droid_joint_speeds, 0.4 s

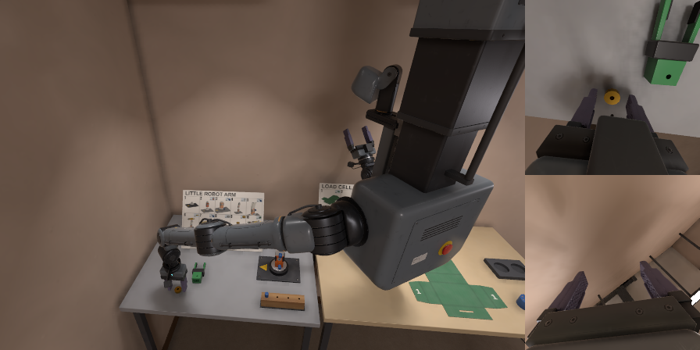R joints 0 -5 3 132 -6 5 -1, 503 -247 600, 68 0 73, 0 100 0, 94. L joints 61 50 -95 32 -59 13 47, 466 620 29, 0 0 -100, -48 -88 0, 54. Torso joints 486. Base. Camera -361 591 1017, 79 -35 -50, -40 -92 1

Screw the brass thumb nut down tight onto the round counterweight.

[0.00, 0.00, 0.00, 0.00, 0.00, 0.00, 0.00, 0.00, -0.05, -0.15, -0.07, -0.25, 0.06, 0.13, -0.04, 0.42, 0.000, 0.000, 0.000, 0.000]
